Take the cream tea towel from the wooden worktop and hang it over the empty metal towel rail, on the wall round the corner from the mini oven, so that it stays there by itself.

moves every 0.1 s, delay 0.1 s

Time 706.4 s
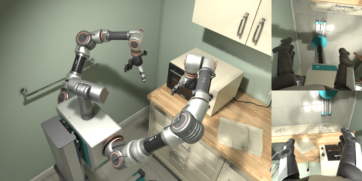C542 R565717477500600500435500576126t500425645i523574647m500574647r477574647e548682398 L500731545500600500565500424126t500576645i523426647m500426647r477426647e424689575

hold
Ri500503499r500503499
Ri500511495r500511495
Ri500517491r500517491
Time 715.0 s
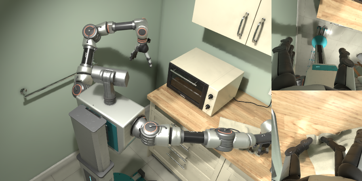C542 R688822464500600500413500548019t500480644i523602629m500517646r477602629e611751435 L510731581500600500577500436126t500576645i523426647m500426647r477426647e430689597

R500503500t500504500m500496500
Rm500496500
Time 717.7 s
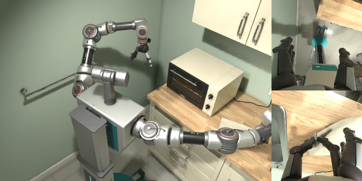C542 R682798467503600504413500548000t500489645i523578645m500506647r477578645e609739425 L510731581500600500577500436126t500576645i523426647m500426647r477426647e430689597

R475454514505500498500i500499500r500499500
R475454514505500498500
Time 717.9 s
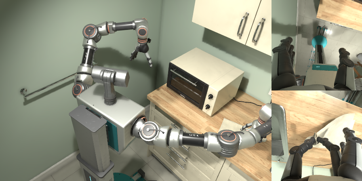C542 R675785471506599509413501548000t500489645i523578645m500506647r477578645e606735416 L510731581500600500577500436126t500576645i523426647m500426647r477426647e430689597

R474455514505500499500
R472456514504500499500e494488489
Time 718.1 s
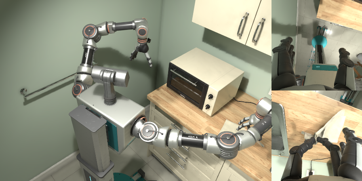C542 R670775474507599512413500549000t500489645i523577645m500506647r477577645e605733413 L510731581500600500577500436126t500576645i523426647m500426647r477426647e430689597

R471457515504500499500
R469458515504500499500
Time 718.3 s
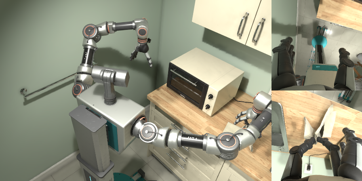C542 R663766478509598515413501549000t500489645i523577645m500506647r477577645e603731410 L510731581500600500577500436126t500576645i523426647m500426647r477426647e430689597

R467460515504500498500
R466461515505500498500
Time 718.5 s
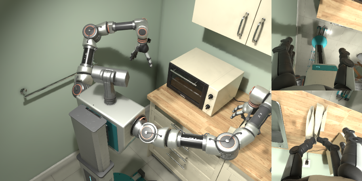C542 R656757481511598518413501549000t500489645i523577645m500506647r477577645e602729409 L510731581500600500577500436126t500576645i523426647m500426647r477426647e430689597

R464462515507500498500
R462464515507500498500
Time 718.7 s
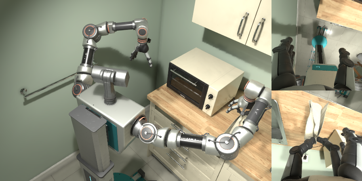C542 R649748485514596523413501549000t500489645i523577645m500506647r477577645e602728407 L510731581500600500577500436126t500576645i523426647m500426647r477426647e430689597

R461466514506499498500e496490497
R461467515505499498500
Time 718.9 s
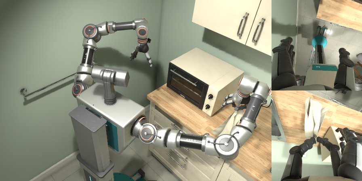C542 R640741488516595527413500549000t500489645i523577645m500506647r477577645e601726406 L510731581500600500577500436126t500576645i523426647m500426647r477426647e430689597

R460467515505500498500
R459467515506500498500
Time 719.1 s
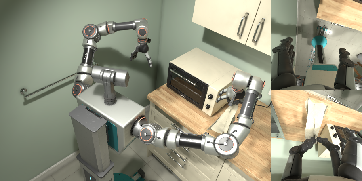C542 R631733491518593531413501549000t500489645i523577645m500506647r477577645e600724406 L510731581500600500577500436126t500576645i523426647m500426647r477426647e430689597

R460468515506500498500
R460468515505499498500
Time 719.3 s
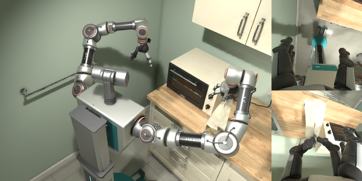C542 R623726495520591535413500549000t500489645i523577645m500506647r477577645e599721407 L510731581500600500577500436126t500576645i523426647m500426647r477426647e430689597

R460467515505499498500e494478506
R460467515505500498500
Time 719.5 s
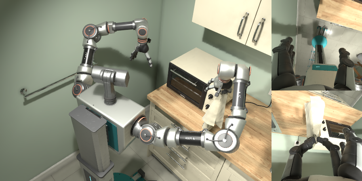C542 R614719498522590538413500549000t500489645i523577645m500506647r477577645e598716409 L510731581500600500577500436126t500576645i523426647m500426647r477426647e430689597

R459467515506500498500
R459468515506500498500
